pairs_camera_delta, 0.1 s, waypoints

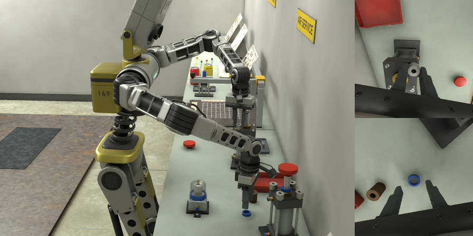R 243 288 1576, 1 94 34, -38 32 -87, 50. L 255 23 1886, 0 94 34, -92 -13 37, 24. Base. Camera 865, 0 -94 -34

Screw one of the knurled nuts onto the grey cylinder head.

R: position x=+0 y=-1 z=+0 | L: position x=+0 y=-1 z=+0 rotation rx=+0.1 ry=+32.5 rz=+11.9 grip=-24 | base forward=+0 left=+0 turn_left=+0.0
